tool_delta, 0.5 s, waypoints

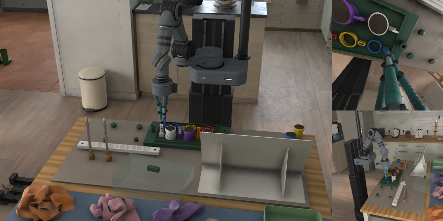R -36 1045 1833, 0 100 0, -65 0 -76, 6. Base. Camera 1141, -1 48 88, 100 2 0

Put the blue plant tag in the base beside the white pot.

R500500510501500500501 B500500500
